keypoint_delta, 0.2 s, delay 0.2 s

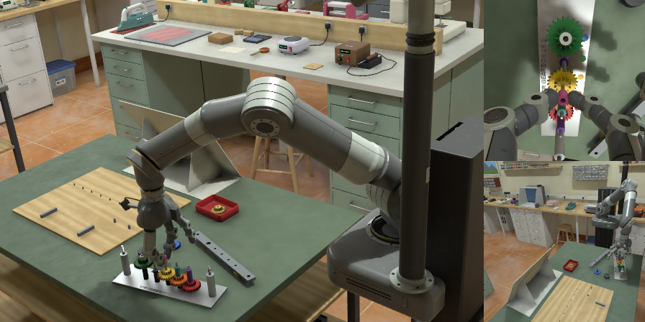R -281 938 1429, 1 100 2, 45 -2 89, 9, tips 0 -19 175, 30 95 176, 0 13 178, -30 95 176. Base. Camera 1042, -4 43 90, 100 8 0

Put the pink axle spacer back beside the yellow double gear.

R500524500504499507496499491t500507497i500500500m500486494r500500500 B500500500
